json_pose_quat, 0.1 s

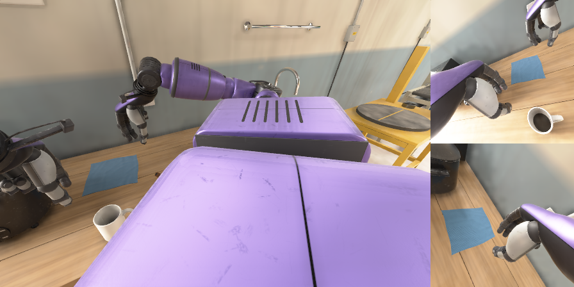R 635 -673 1000, -3 1 -100, 97 -25 -3, 52, tips 26 43 218, 41 121 220, 11 121 219, -17 70 115, -37 68 104. L 621 -306 1033, -4 -9 -99, -87 49 -1, 52, tips 26 -43 217, 41 -121 220, 11 -121 219, -17 -70 115, -37 -68 104. Camera 85 -86 1453, 22 -80 -56, -96 -28 1
{"right": {"position": [0.635, -0.673, 1.000], "rotation": [0.015, -0.790, -0.613, 0.008], "gripper": 0.052, "thumb": [0.026, 0.043, 0.218], "index": [0.041, 0.121, 0.220], "middle": [0.011, 0.121, 0.219], "ring": [-0.017, 0.070, 0.115], "little": [-0.037, 0.068, 0.104]}, "left": {"position": [0.621, -0.306, 1.033], "rotation": [0.042, 0.506, -0.861, 0.030], "gripper": 0.052, "thumb": [0.026, -0.043, 0.217], "index": [0.041, -0.121, 0.220], "middle": [0.011, -0.121, 0.219], "ring": [-0.017, -0.070, 0.115], "little": [-0.037, -0.068, 0.104]}}

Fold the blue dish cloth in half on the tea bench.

{"right": {"position": [0.641, -0.670, 0.996], "rotation": [0.014, -0.814, -0.580, 0.004], "thumb": [0.027, 0.043, 0.218], "middle": [0.011, 0.122, 0.219], "ring": [-0.017, 0.071, 0.115], "little": [-0.036, 0.068, 0.104]}, "left": {"position": [0.621, -0.306, 1.032], "thumb": [0.027, -0.043, 0.218], "middle": [0.011, -0.122, 0.219], "little": [-0.037, -0.069, 0.104]}}
